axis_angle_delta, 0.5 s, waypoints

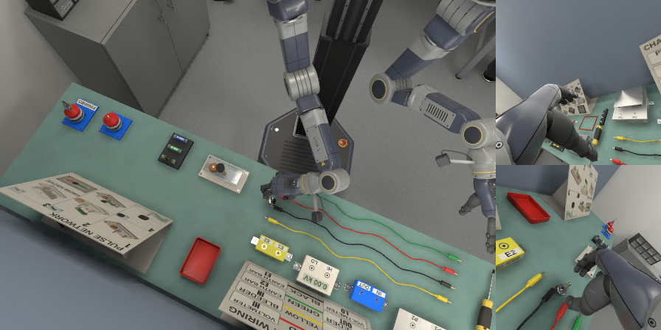R 466 -112 77, 2 -17 -98, 8 -98 18, 46, tips 15 16 124, 23 77 125, 6 77 126, -10 40 66, -21 39 59. L 505 383 323, 46 19 -87, -80 -33 -50, 96, tips 15 12 123, 21 -106 124, 4 -106 125, -13 -107 122, -28 -104 102. Base. Camera 768 -118 1181, -33 -9 -94, -23 97 -2

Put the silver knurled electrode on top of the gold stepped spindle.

right position: 0.0 -0.9 -6.2; rotation: 0.85 0.04 -0.52 11.9; thumb: 0.0 0.1 0.0; index: 0.0 0.0 0.0; middle: 0.0 0.0 0.0; ring: 0.0 -0.1 0.0; little: 0.0 0.0 0.0
left position: 0.0 -0.1 0.0; rotation: 0.95 0.32 0.01 0.1; thumb: 0.0 0.0 0.0; middle: 0.0 0.0 0.0
base: 0.0 0.0 0.0
